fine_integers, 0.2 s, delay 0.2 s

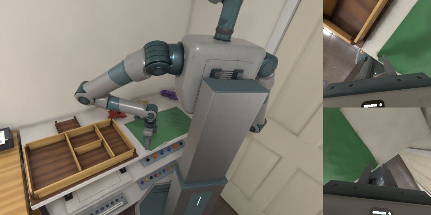R 376 -231 36, 0 0 -100, -35 -94 0, 36. L 171 217 36, 0 0 -100, 94 -34 0, 36. Base. Camera -587 392 855, 79 -24 -56, -21 -97 12
37593,-23118,3616,-30871,5595,8,3592,17080,21691,3607,-25747,-17982,-3,3610,0,0,0

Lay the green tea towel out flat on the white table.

37575,-23270,5894,-30876,5609,19,3592,16961,21772,5826,-25739,-17978,-14,3610,-12,-4,2
